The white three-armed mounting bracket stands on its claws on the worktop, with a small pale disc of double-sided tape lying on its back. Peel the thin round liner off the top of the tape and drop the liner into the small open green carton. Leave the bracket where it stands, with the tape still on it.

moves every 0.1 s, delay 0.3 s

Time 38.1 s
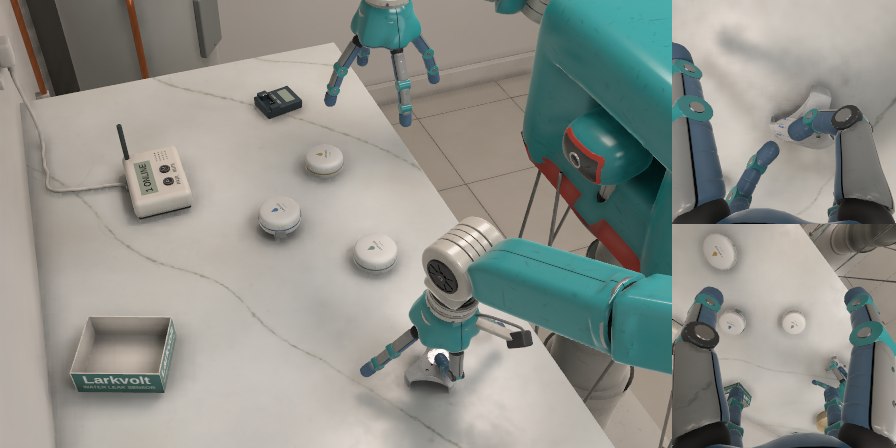C544 R516643457500600500533500406126t500427623i572500623m500572623r428500623e510622521 L531700394494598516533517407017t500514609i592500612m500484611r407500611e582621337

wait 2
Lt500506505
hold
L501501500
L501500500
L501498499t500511504m500495500
L502499498498500499500t500514503m500493500
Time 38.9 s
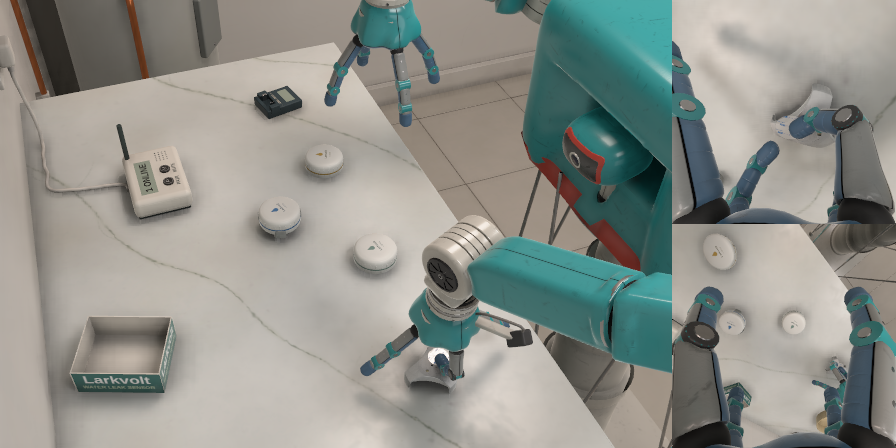C544 R516643457500600500533500406126t500427623i572500623m500572623r428500623e510622521 L531700394494599516533517407018t500516611i596500609m500484611r407500611e582621337

L502499498495500498500t500513502m500494500
L502500498494500498500
L502500498494500498500
L502500497494499498500t500503501
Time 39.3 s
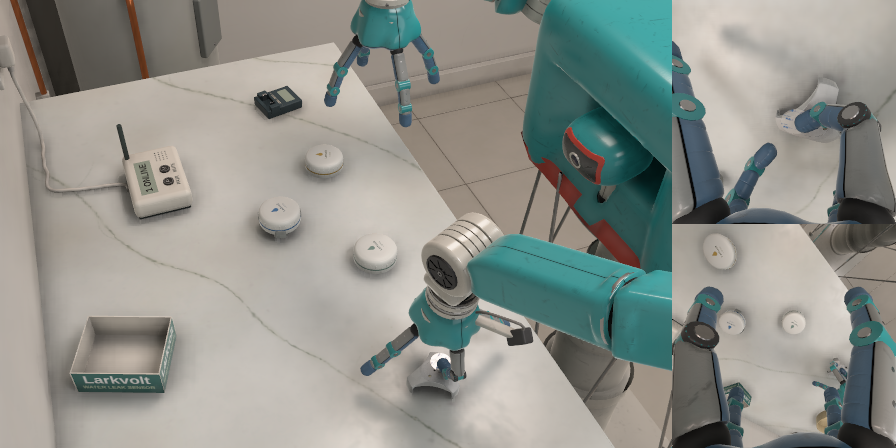C544 R516643457500600500533500406126t500427623i572500623m500572623r428500623e510622521 L531699393495599514533515407030t500523613i596500609m500480611r407500611e582620337

L502500498495499498500t500501500
L502499499497500499500t500498500
Lt500497500
Lt500496499
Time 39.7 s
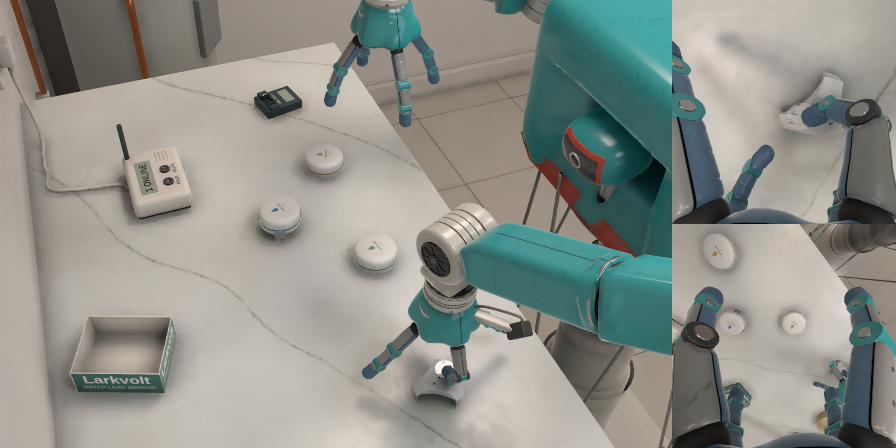C544 R516643457500600500533500406126t500427623i572500623m500572623r428500623e511622521 L532699392498600505534506406038t500529613i596500609m500478611r407500611e580619340

L501498501500500500500t500496499
Lt500496499
Lt500498499m500499500
L501497498
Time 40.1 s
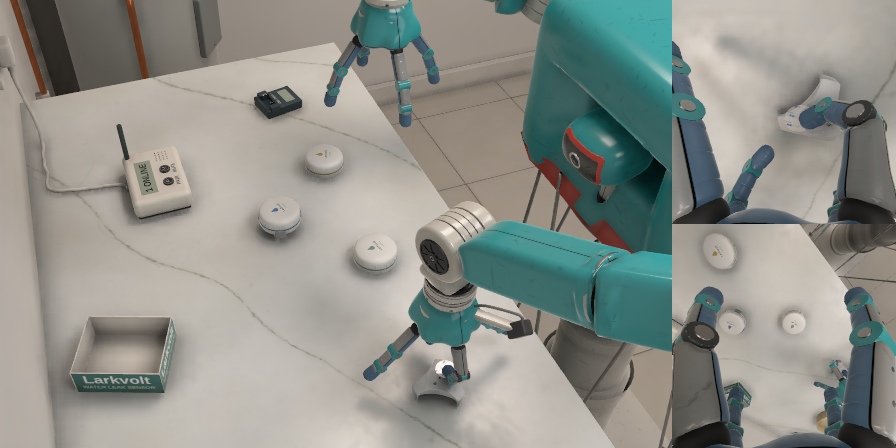C544 R516643457500600500533500406126t500427623i572500623m500572623r428500623e511622521 L532699392499600503534504406035t500526612i596500609m500478611r407500611e579618341

L502496496
L504496493
L505498491499501499500
L504500491
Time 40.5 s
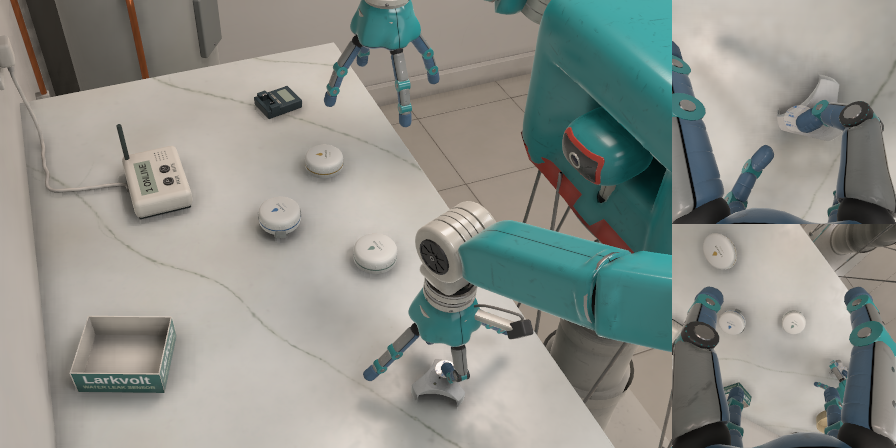C544 R516643457500600500533500406126t500427623i572500623m500572623r428500623e511622521 L532699391499600503534504406033t500523611i596500609m500477611r407500611e579618341

L503500494
L502500497
hold
hold
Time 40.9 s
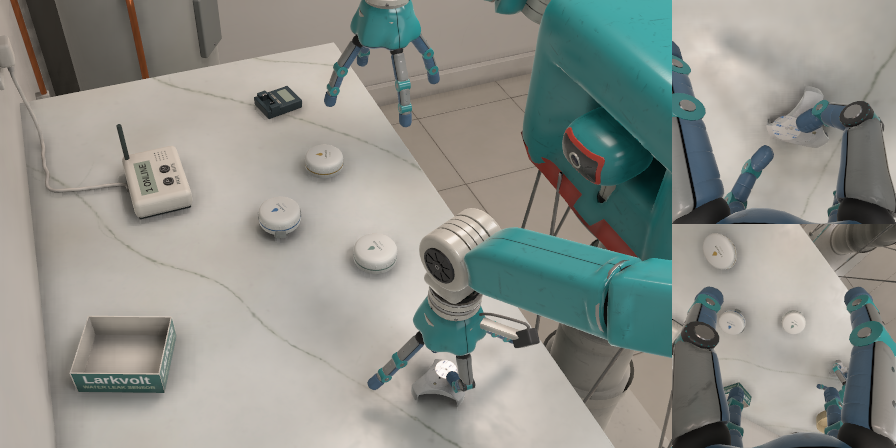C544 R516643457500600500533500406126t500427623i572500623m500572623r428500623e511622521 L533699388500600503533503406033t500523611i596500609m500477611r407500611e581618339

L501498500
L501499500
L501500500
L501500500
hold
L501499500
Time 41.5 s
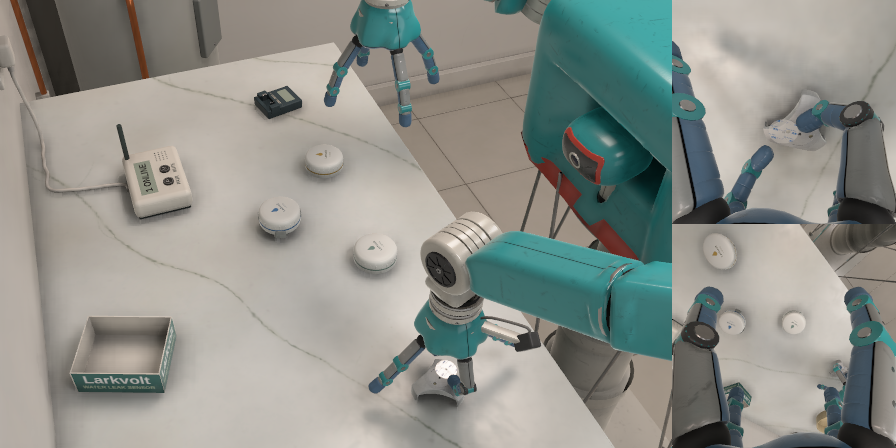C544 R516643457500600500533500406126t500427623i572500623m500572623r428500623e511622521 L533700387500600503533503406033t500523611i596500609m500477611r407500611e582618339

hold
L501499500
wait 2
Lt500495500m500505500
hold
Lm500505500
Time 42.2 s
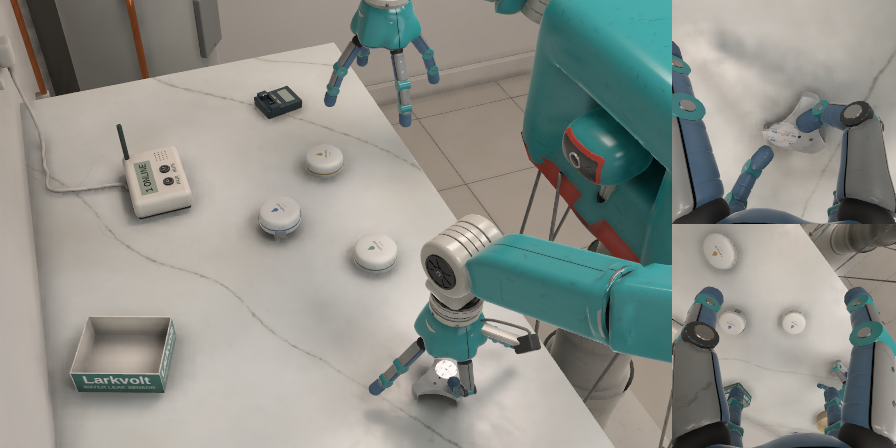C544 R516643457500600500533500406126t500427623i572500623m500572623r428500623e511622521 L533700387500600503533502406033t500523611i596500609m500477611r407500611e582619338

Lt500497500m500505500
Lt500501500m500502499
Lt500501500i499500501m500502499r498500498
Lt500500499m500502499r499500499
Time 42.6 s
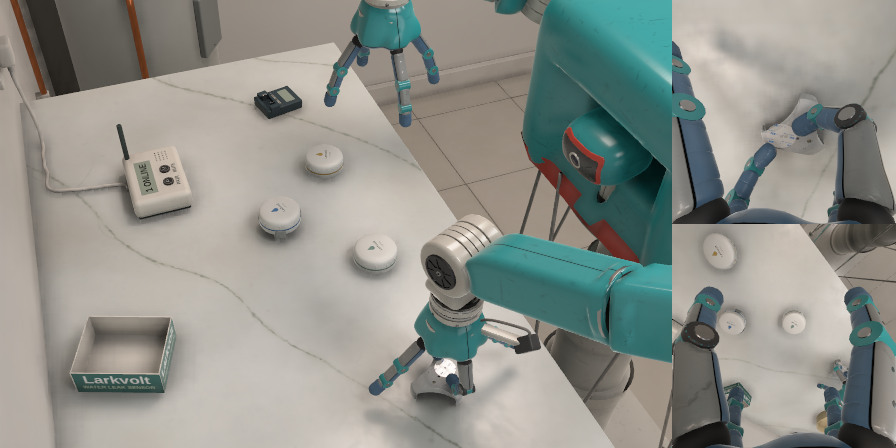C544 R516643457500600500533500406126t500427623i572500623m500572623r428500623e511622521 L533700387500600503533502406024t500518611i596500609m500481611r407500611e582619338

Lt500499500
Li499500501
hold
Li499500501
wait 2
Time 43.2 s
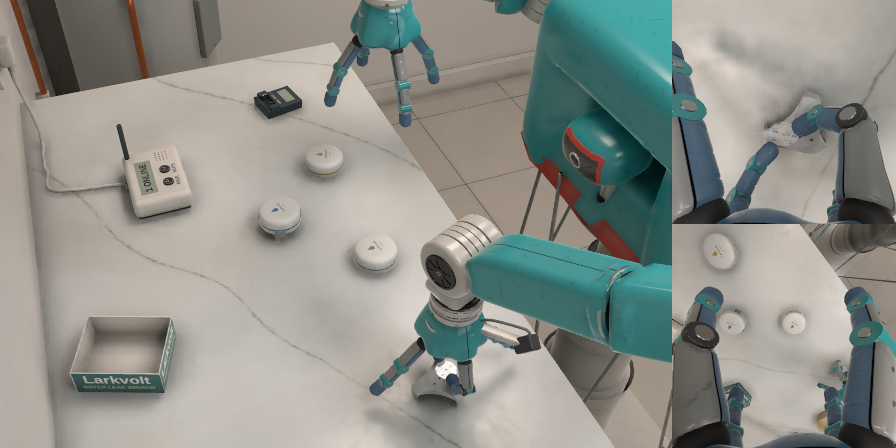C544 R516643457500600500533500406126t500427623i572500623m500572623r428500623e511622521 L533700387500600503533502406022t500518611i595500610m500483611r408500612e582619338

L500499503
L499499506
L498499509
L497499510
L497498510
L497498509
L497499508
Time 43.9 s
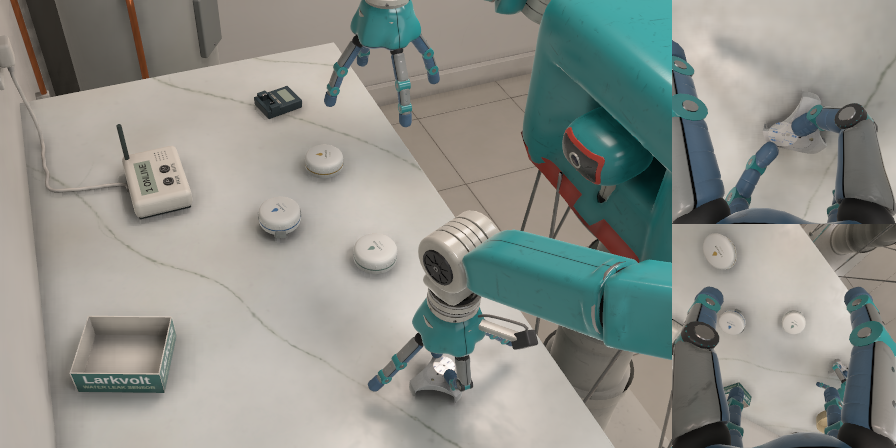C544 R516643457500600500533500406126t500427623i572500623m500572623r428500623e511622521 L533700389500600502533502406022t500518611i594500610m500483611r408500612e580619340

L498499506
hold
hold
hold
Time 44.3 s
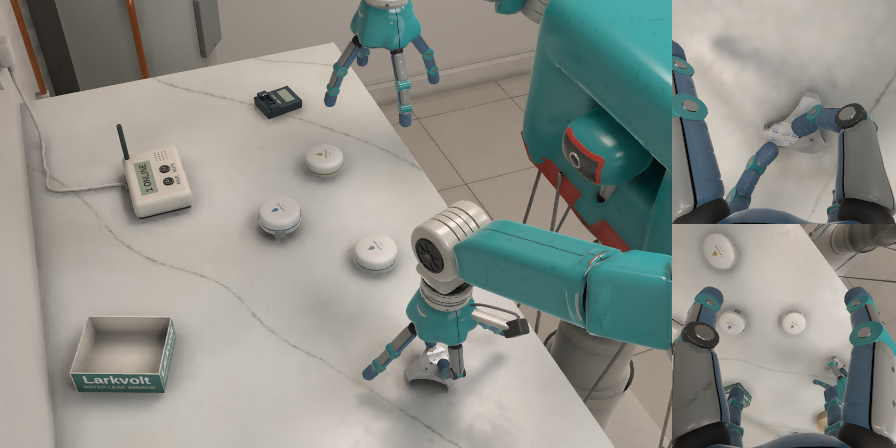C544 R516643457500600500533500406126t500427623i572500623m500572623r428500623e511622521 L531700393500600502533502406022t500518611i594500610m500483611r408500612e578619342

hold
L501499500501501501500
L501499500502501501500
L501499500503501501500
L501499500503500501500
L501499500502500501500
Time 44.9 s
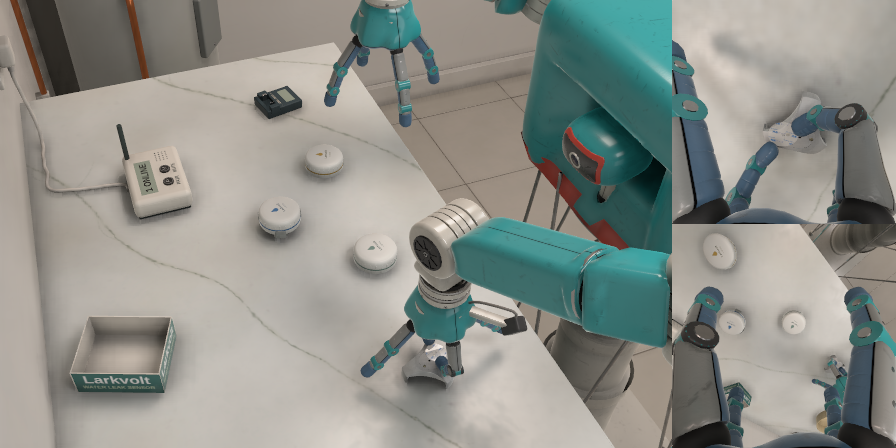C544 R516643457500600500533500406126t500427623i572500623m500572623r428500623e511622521 L531700393499600503532503405022t500518611i594500610m500483611r408500612e577619343

L501499500502500501500
L501499500502501502500
L501499500502501501500
hold
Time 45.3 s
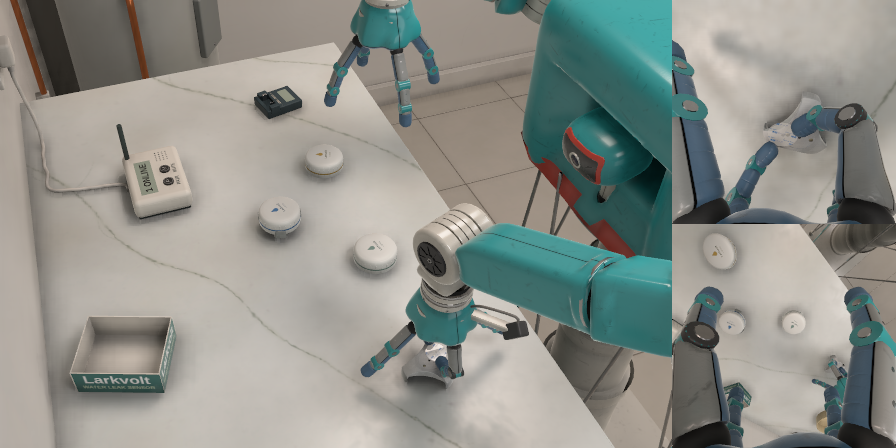C544 R516643457500600500533500406126t500427623i572500623m500572623r428500623e510622521 L531700393498600507532507405022t500518610i594500610m500483612r408500612e579620341

hold
hold
L501498500501499501500
L501498500502499501500
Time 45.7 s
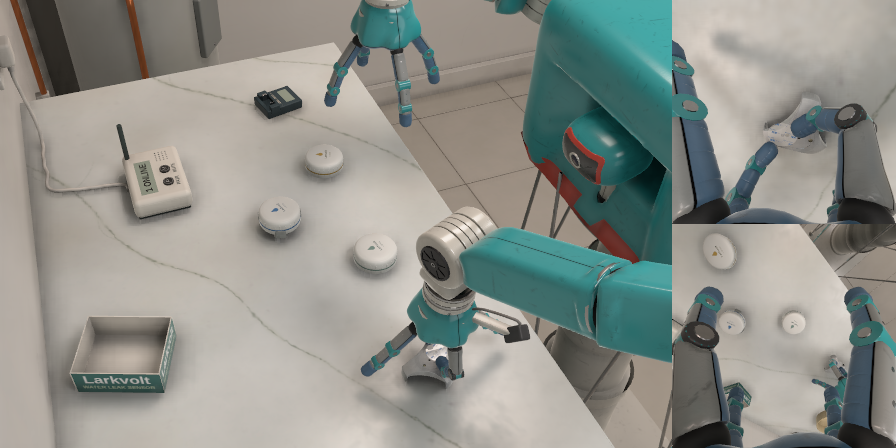C544 R516643457500600500533500406126t500427623i572500623m500572623r428500623e510622521 L531700393497600509531509405022t500517610i594500610m500482612r408500612e580620340

L501499500502499501500
L501499501502499501500
hold
L500499500501500500500
L500499500
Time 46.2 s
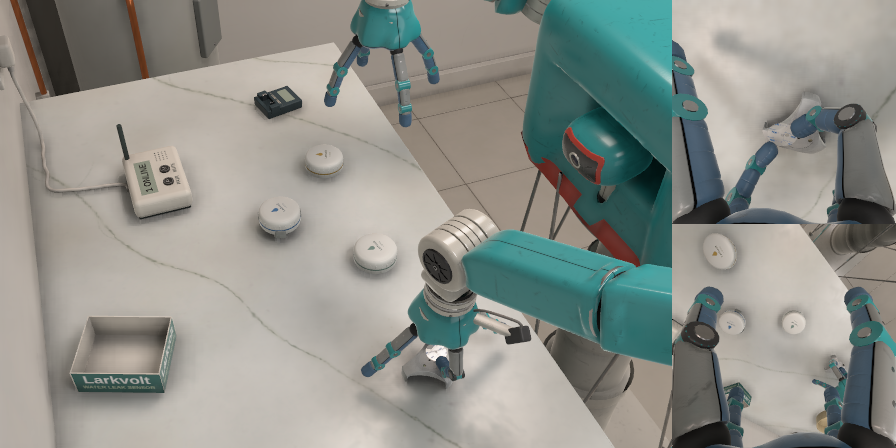C544 R516643457500600500533500406126t500427623i572500623m500572623r428500623e511622521 L531700393496599511532511406021t500517610i594500610m500483612r408500612e581621339

hold
hold
L501499501499500500500
L501499501497500499500
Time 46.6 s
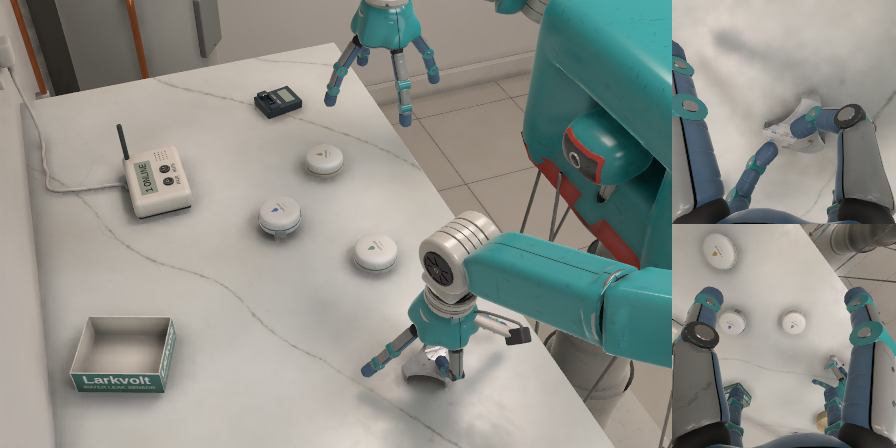C544 R516643457500600500533500406126t500427623i572500623m500572623r428500623e511622521 L531700393496599512532513406021t500517610i594500610m500483612r408500612e581621338

L501499501497500499500
L501499500497500499500
hold
L500499500
hold
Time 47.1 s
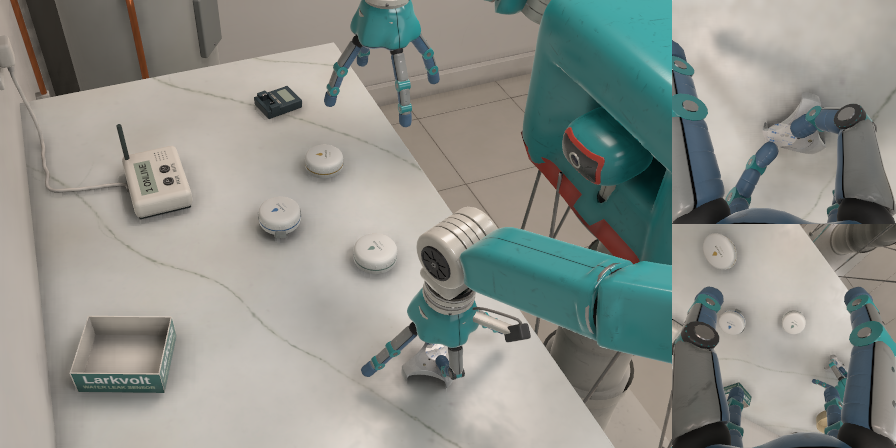C544 R516643457500600500533500406126t500427623i572500623m500572623r428500623e511622521 L531700393497600509532510406021t500517610i594500610m500483611r408500612e580620340

hold
Lt500499500m500503498
Lt500497499i498500501m500506497r499500499
Lt500495498i496500504m500509495r502500502
Li495500504r504500503
Li495500504r504500503
Li495500504m500509495r504500503
Lt500495498i494500504r504500503
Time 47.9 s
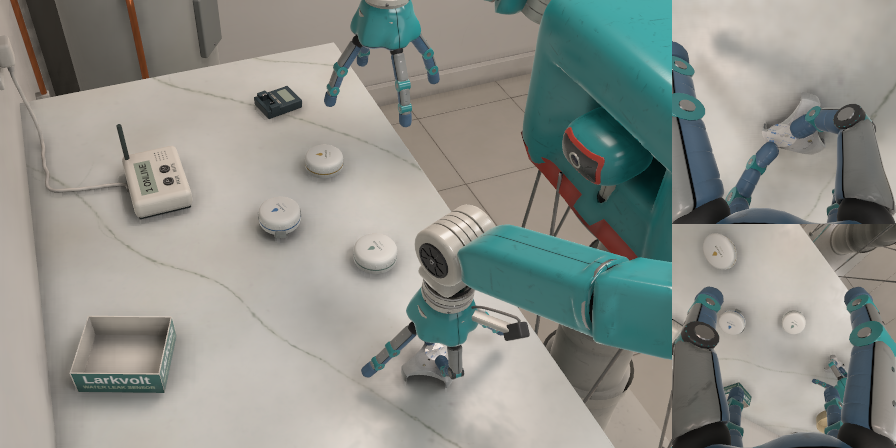C544 R516643457500600500533500406126t500427623i572500623m500572623r428500623e511622521 L531700393497600507532508406020t500516610i592500612m500484611r409500613e579620340

hold
Lt500496498m500508495r502500501
Lt500497498i497500502m500507496
L501499500502500500500t500497499m500506497
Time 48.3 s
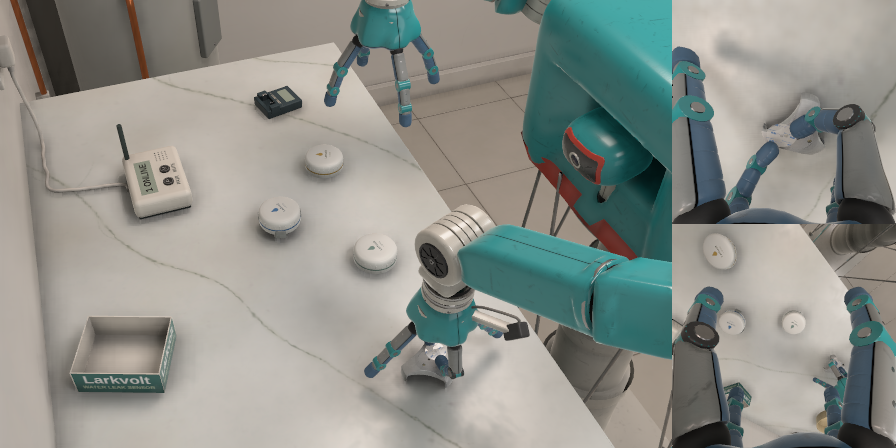C544 R516643457500600500533500406126t500427623i572500623m500572623r428500623e511622521 L531700393497600507532508406019t500516610i588500616m500484611r413500616e579620341

L501499500503500501500t500498499i499500501r497500498
L501500500i502500499m500505497r494500496
L501500500502500501500i504500497
L501499500502500501500i505500496m500505497r494500496
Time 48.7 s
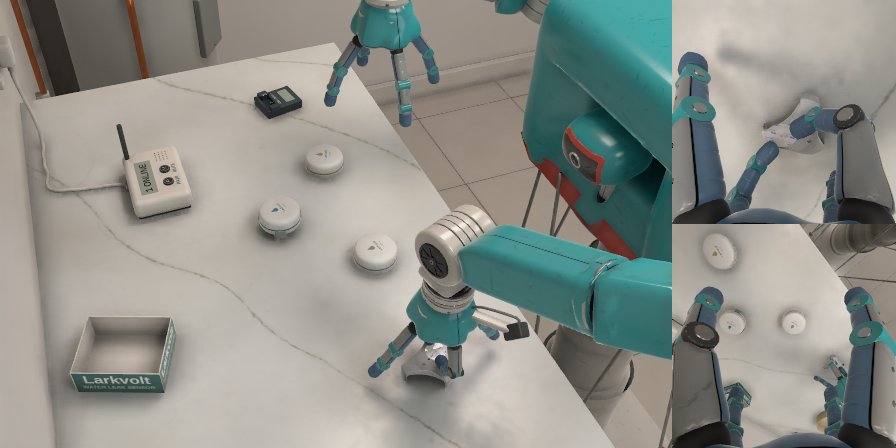C544 R516643457500600500533500406126t500427623i572500623m500572623r428500623e510622521 L531700393497600508532509406019t500516610i583500619m500484611r419500620e579620340

L501499500503500501500t500499500i505500497
Lm500504497r496500497
L501500501503500500500i505500496r497500497
L501500501503500501500
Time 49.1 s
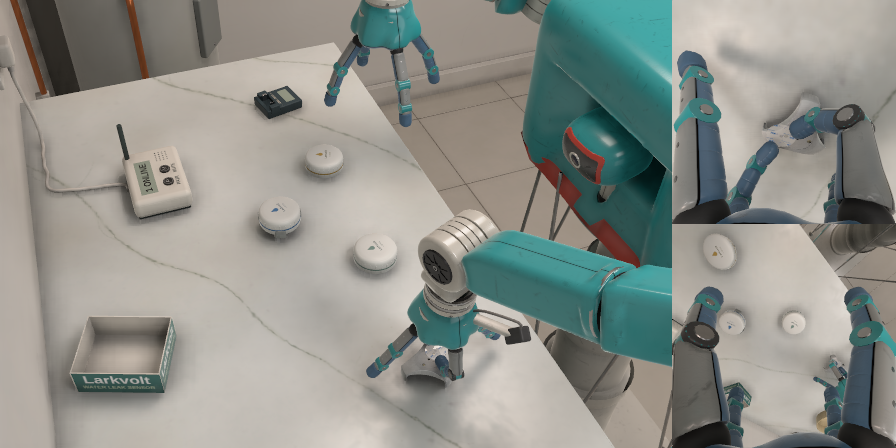C544 R516643457500600500533500406126t500427623i572500623m500572623r428500623e511622521 L531700393496599511532512406019t500516610i584500618m500484612r415500618e581621339

L501500500503500501500i501500499r497500498
Li498500501
L501499500502500501500
L501499500503500501500
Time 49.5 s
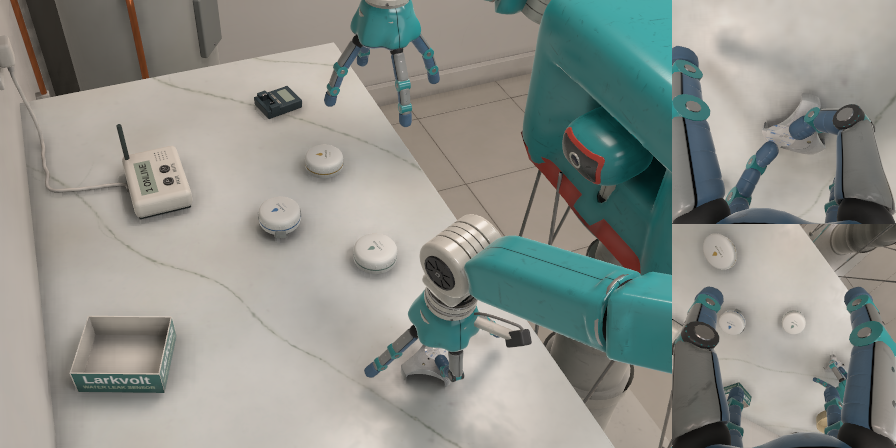C544 R516643457500600500533500406126t500427623i572500623m500572623r428500623e511622521 L531700393495599514532515407019t500515609i589500615m500483612r413500616e582622337

L501499500503500501500
L501500500503500501500
hold
L501500500502500500500
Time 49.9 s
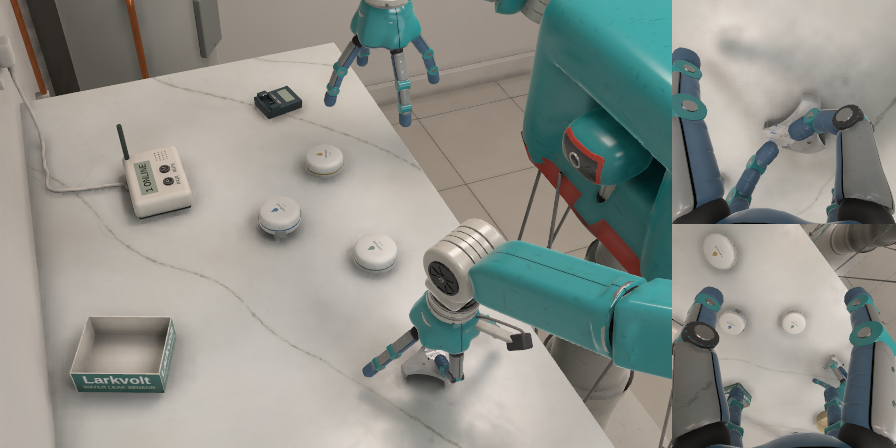C544 R516643457500600500533500406126t500427623i572500623m500572623r428500623e511622521 L531700393494598517532519407018t500515609i587500616m500483612r410500614e583622336

L501499500503501500500
L501499500503500501500
L501499500503500501500
L501500500
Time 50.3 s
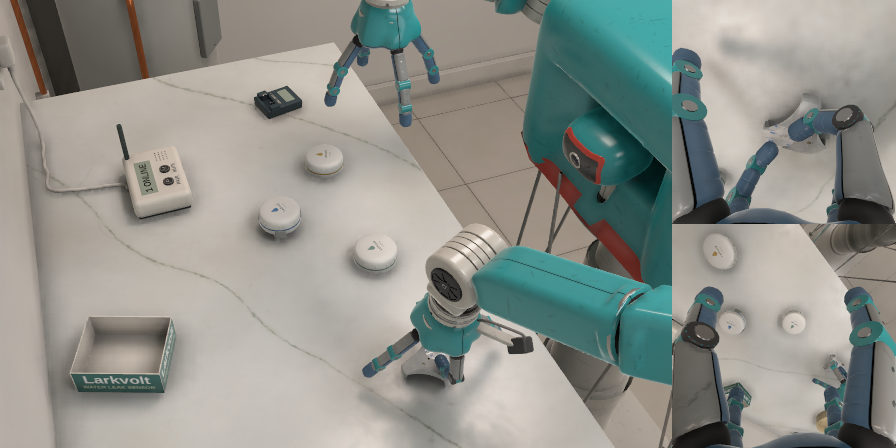C544 R516643457500600500533500406126t500427623i572500623m500572623r428500623e511622521 L531700393493598520531521407018t500514608i586500616m500483612r410500614e584623335

L501500500502500501500
hold
hold
hold
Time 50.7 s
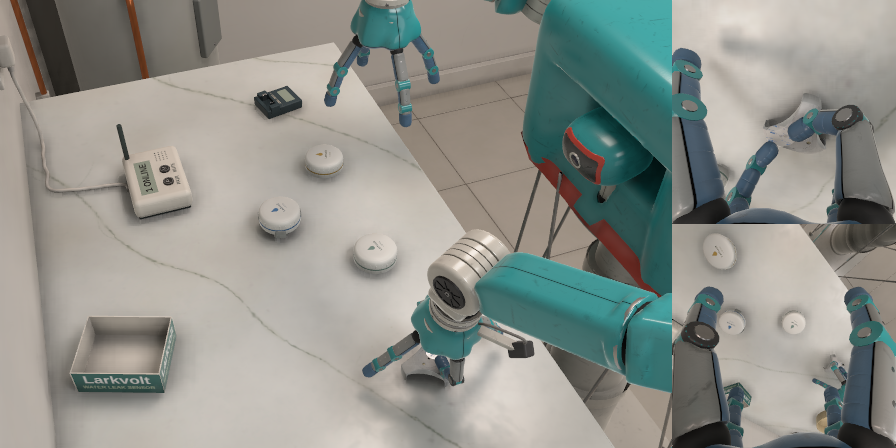C544 R516643457500600500533500406126t500427623i572500623m500572623r428500623e511622521 L531700393493597524530525408018t500514608i586500616m500483612r410500614e585624334

hold
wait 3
L501500500501500500500
L501499500502500501500
L501499500503500501500
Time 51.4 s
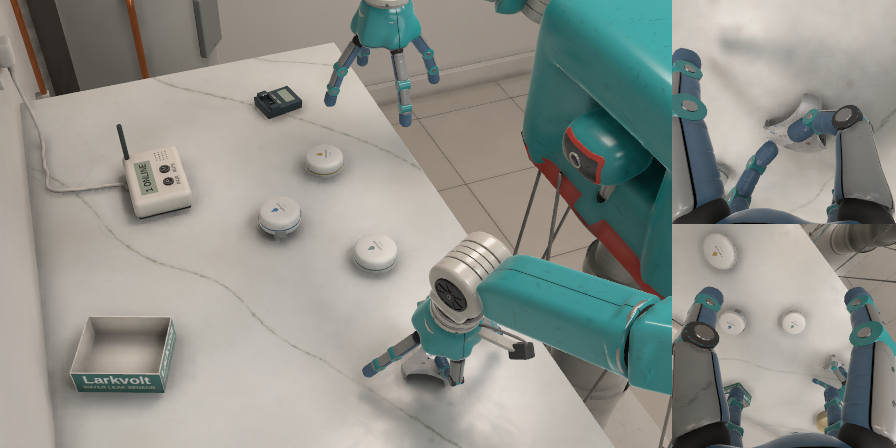C544 R516643457500600500533500406126t500427623i572500623m500572623r428500623e511622521 L531700393492597525530526408018t500514608i586500616m500483612r410500614e586624333

L501500500503500501500
L501500500503500501500
L501500500503500501500
hold
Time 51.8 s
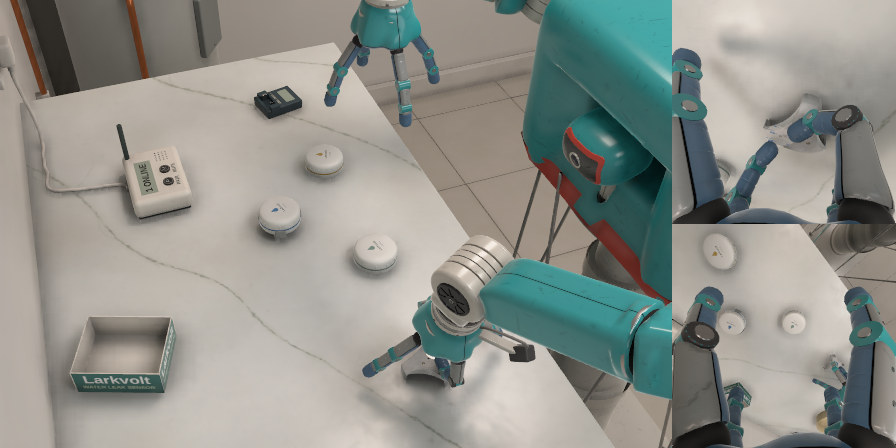C544 R516643457500600500533500406126t500427623i572500623m500572623r428500623e511622521 L531700393491596527530528409017t500514608i586500616m500483612r410500614e586625333

L501499500503500500500
L501499500503500501500
L501500500503499501500
L501500500503499501500
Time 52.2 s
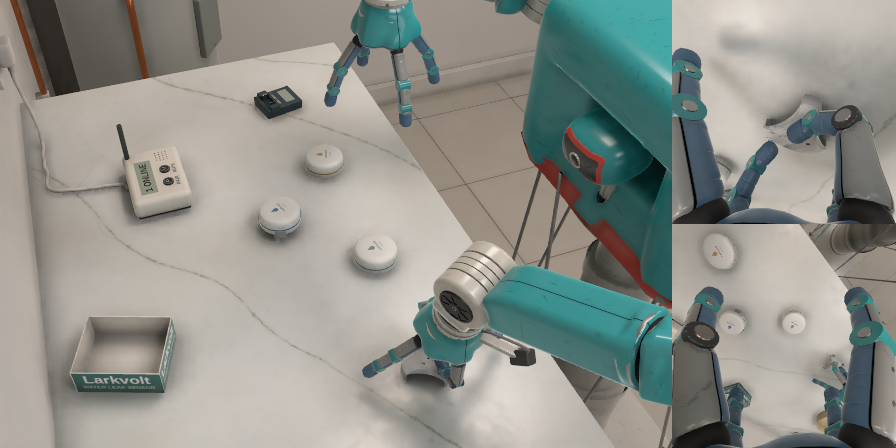C544 R516643457500600500533500406126t500427623i572500623m500572623r428500623e510622521 L531700393490595530530531410017t500513607i586500616m500483612r410500614e587625331

L501500500503500501500
hold
L501499500502500500500
hold
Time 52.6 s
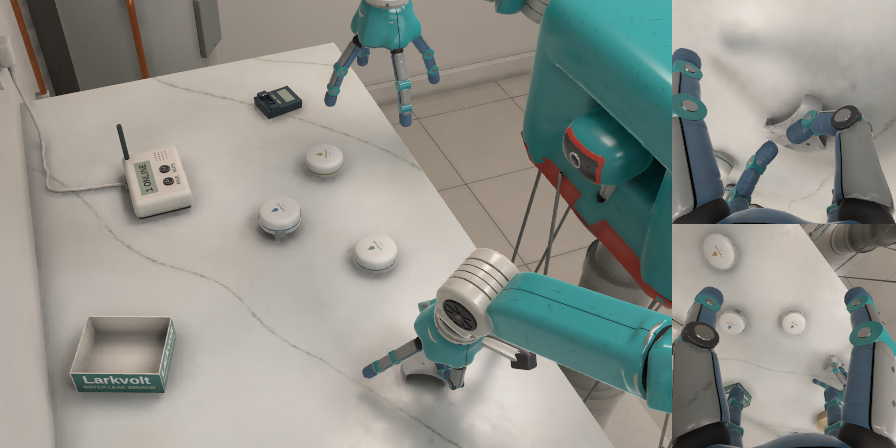C544 R516643457500600500533500406126t500427623i572500623m500572623r428500623e511622521 L531700393489594534530535411017t500513607i586500616m500483613r410500614e589626330

hold
L501499501497500499500
L501500501494500498500
L501500501493500498500
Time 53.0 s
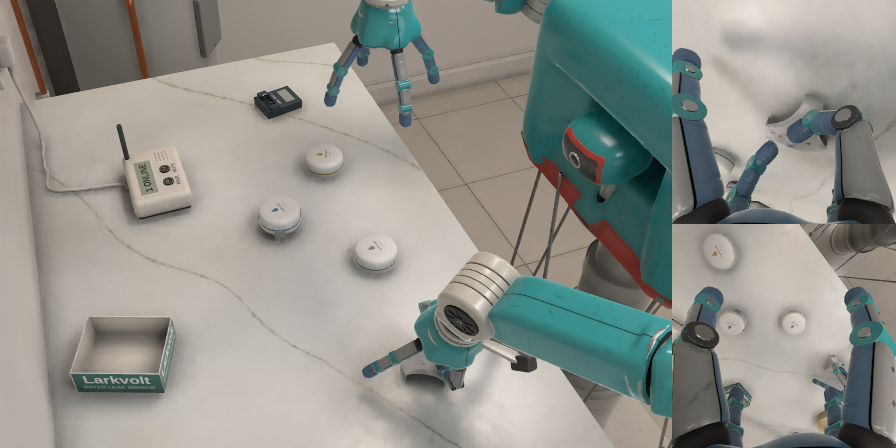C544 R516643457500600500533500406126t500427623i572500623m500572623r428500623e510622521 L531700393489593535530537412017t500513607i586500616m500483612r410500614e590627329

L501499501493500498500
L501499501492500498500
L501499501492500497500
L501498501493500497500
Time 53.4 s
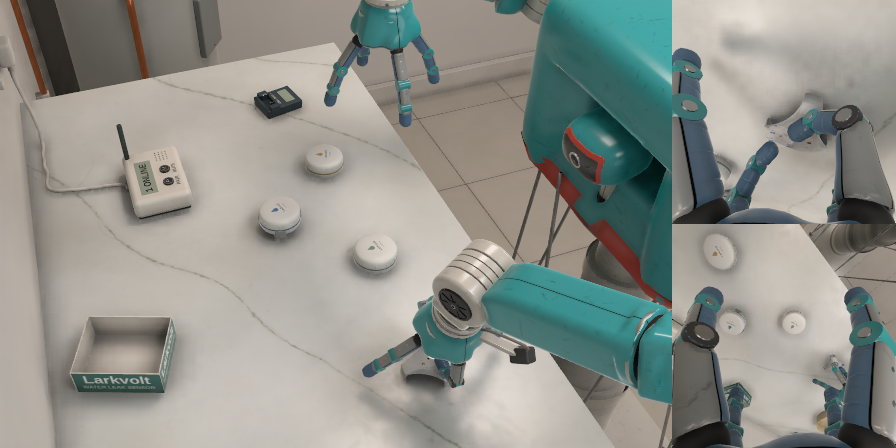C544 R516643457500600500533500406126t500427623i572500623m500572623r428500623e511622521 L531700393491596528531529409018t500514608i586500616m500483612r410500614e587625332

L500498501493500498500m500504498
L500498501493500498500
L500498501492500498500
L500497501492500498500
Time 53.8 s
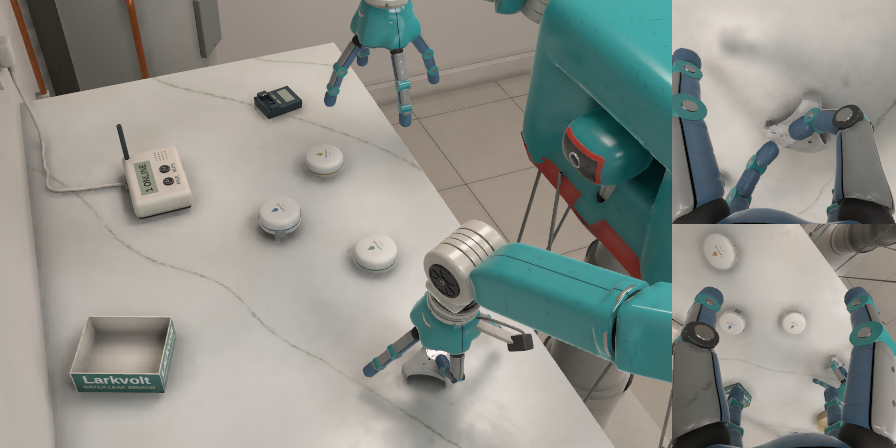C544 R516643457500600500533500406126t500427623i572500623m500572623r428500623e511622521 L531700393495598517532518407018t500515610i586500616m500484611r410500614e583623336

L501497501493500498500
L501498501496500498500
hold
L501498500
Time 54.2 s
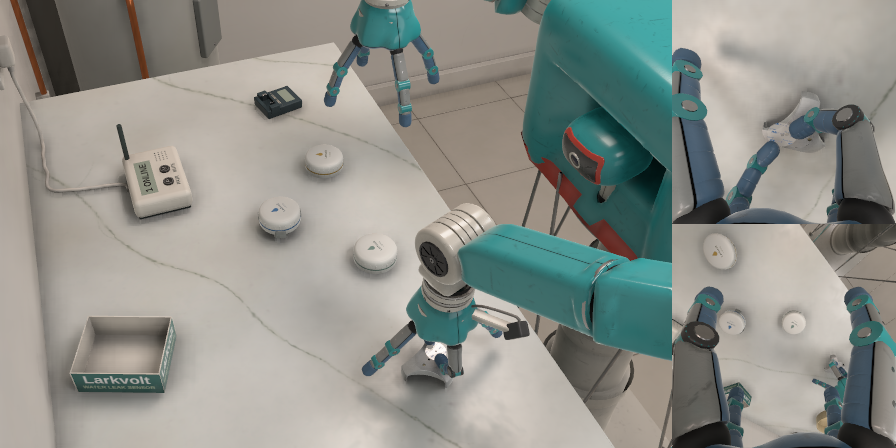C544 R516643457500600500533500406126t500427623i572500623m500572623r428500623e511622521 L531700393498600506532506405017t500515610i586500616m500485611r410500614e579620340

hold
hold
L501499500
L501500500
L501501500499500500500
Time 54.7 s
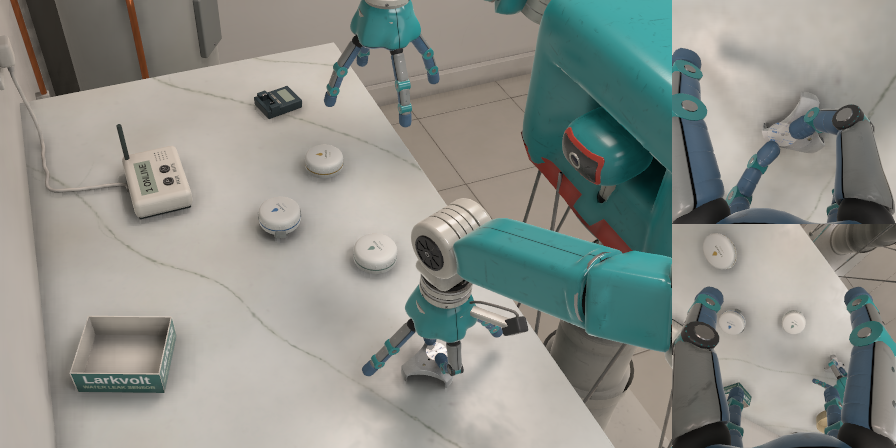C544 R516643457500600500533500406126t500427623i572500623m500572623r428500623e511622521 L531700393499600504532504405017t500515610i586500616m500485611r410500614e578620342

hold
L500500501
L501501501
L501502500499500500500
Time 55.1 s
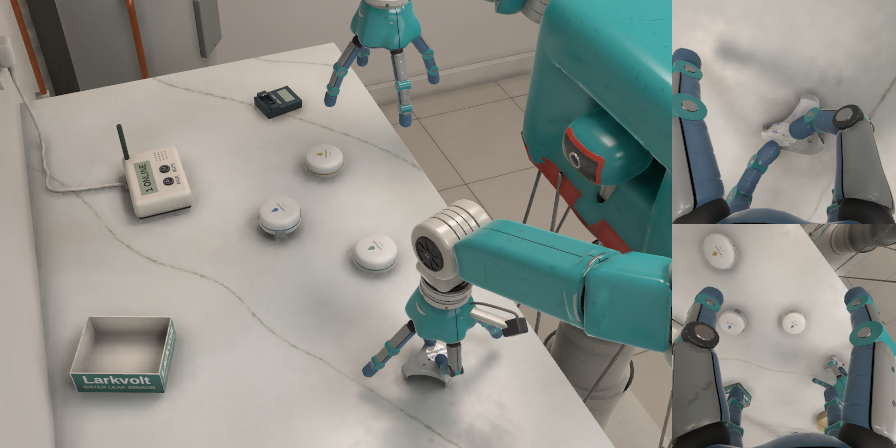C544 R516643457500600500533500406126t500427623i572500623m500572623r428500623e511622521 L531701393499600503532503405016t500515610i586500616m500486610r410500614e578620342

L501502500
L501503500499500499500
hold
hold
